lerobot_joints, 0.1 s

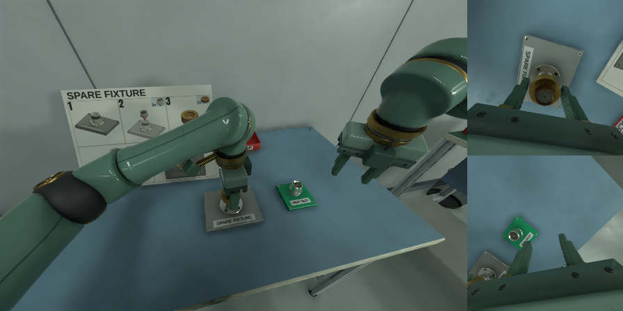R joints 144 77 -108 134 -122 124 -129, 389 -336 142, 14 -11 -98, -61 -79 0, 50. L joints 92 -1 -71 90 132 -140 -128, 451 -67 61, 0 0 -100, 100 1 0, 58. Torso joints 218. Base. Camera 204 -19 402, 75 -17 -64, -22 -98 0
{"right_j1.pos": 143.8, "right_j2.pos": 76.5, "right_j3.pos": -108.0, "right_j4.pos": 134.3, "right_j5.pos": -122.1, "right_j6.pos": 123.8, "right_j7.pos": -129.0, "right_grip.pos": 46, "left_j1.pos": 92.1, "left_j2.pos": -1.4, "left_j3.pos": -71.1, "left_j4.pos": 90.2, "left_j5.pos": 132.1, "left_j6.pos": -140.0, "left_j7.pos": -127.7, "left_grip.pos": 53, "t1.pos": 218.1, "forward.pos": 0.0, "left.pos": 0.0, "turn_left.pos": 0.0}

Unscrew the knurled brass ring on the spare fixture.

{"right_j1.pos": 143.8, "right_j2.pos": 76.5, "right_j3.pos": -108.0, "right_j4.pos": 134.3, "right_j5.pos": -122.1, "right_j6.pos": 123.8, "right_j7.pos": -129.0, "right_grip.pos": 46, "left_j1.pos": 92.1, "left_j2.pos": -1.4, "left_j3.pos": -71.1, "left_j4.pos": 90.2, "left_j5.pos": 132.0, "left_j6.pos": -139.9, "left_j7.pos": -127.7, "left_grip.pos": 16, "t1.pos": 218.1, "forward.pos": 0.2, "left.pos": 0.1, "turn_left.pos": 0.0}
